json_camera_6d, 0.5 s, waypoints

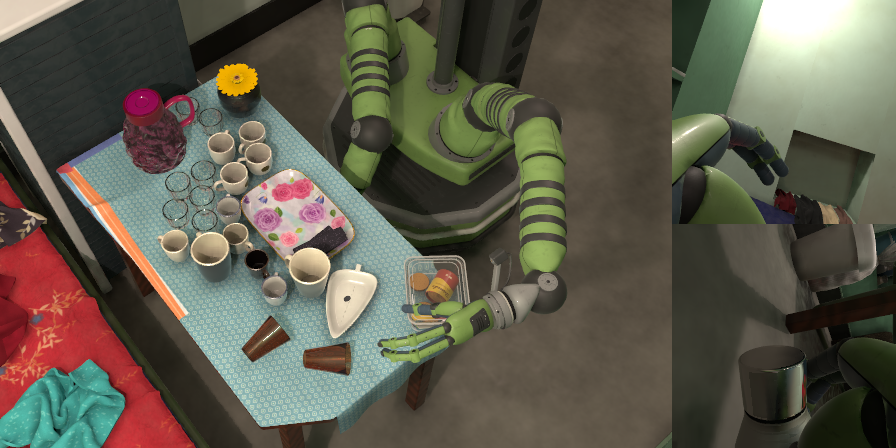R -147 286 2210, -58 64 50, 34 75 -57, 66, tips 16 -2 147, 23 79 144, 6 79 144. L 105 173 1318, -89 14 43, 35 -40 85, 112, tips 15 23 143, 23 -105 144, 6 -105 144. Camera 2116, -2 -53 -85
{"right": {"position": [-0.147, 0.286, 2.210], "rotation": [0.742, 0.161, 0.651, 0.337, 0.749, -0.570], "gripper": 0.066, "thumb": [0.016, -0.002, 0.147], "index": [0.023, 0.079, 0.144], "middle": [0.006, 0.079, 0.144]}, "left": {"position": [0.105, 0.173, 1.318], "rotation": [-0.288, -0.906, -0.311, 0.346, -0.402, 0.848], "gripper": 0.112, "thumb": [0.015, 0.023, 0.143], "index": [0.023, -0.105, 0.144], "middle": [0.006, -0.105, 0.144]}}

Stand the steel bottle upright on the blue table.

{"right": {"position": [-0.131, 0.291, 2.198], "rotation": [0.757, 0.176, 0.629, 0.319, 0.740, -0.592], "gripper": 0.052, "thumb": [0.016, 0.028, 0.149], "index": [0.021, 0.053, 0.137], "middle": [0.006, 0.066, 0.140]}, "left": {"position": [0.105, 0.173, 1.318], "rotation": [-0.288, -0.906, -0.311, 0.347, -0.402, 0.848], "gripper": 0.112, "thumb": [0.015, 0.023, 0.143], "index": [0.023, -0.105, 0.144], "middle": [0.006, -0.105, 0.144]}}
